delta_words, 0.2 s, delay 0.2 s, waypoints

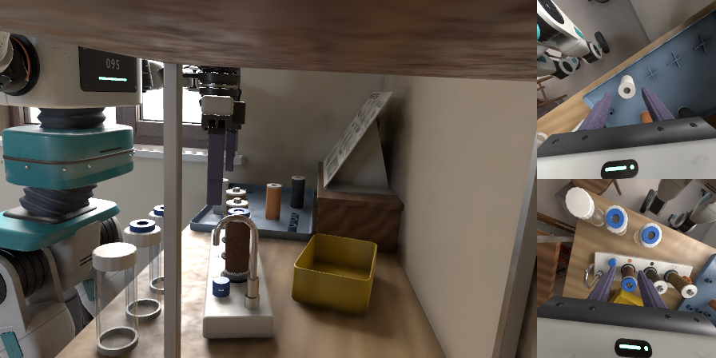R -84 178 675, -1 100 0, -10 0 99, 52. L -130 238 1189, 0 100 0, 52 0 85, 70. Base. Camera 381, 1 21 98, 100 -5 0

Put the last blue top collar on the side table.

R right 40 down 10 away 20 tipaway 0 L left 1 tipaway 0 B500500500
